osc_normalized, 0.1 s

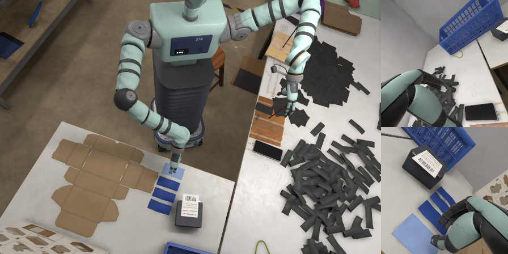R 563 -142 832, 0 0 -100, 87 -49 0, 21, tips 12 22 104, 18 56 105, 4 56 105. L 445 342 1126, 0 0 -100, -100 0 0, 81, tips 13 10 103, 18 -89 104, 3 -90 105. Base. Camera 861 -240 1992, -39 17 -91, 20 98 10

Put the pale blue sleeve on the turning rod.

[0.002, -0.007, -0.104, -0.001, 0.001, -0.007, 0.47, 0.000, 0.000, 0.000, 0.000, 0.000, 0.000, 0.000, 0.000, 0.000, 0.000, 0.000, 0.000, 0.000, 0.000, 0.000, -1.00, 0.000, 0.000, 0.000, 0.000, 0.000, 0.000, 0.000, 0.000, 0.000, 0.000, 0.000, 0.000]
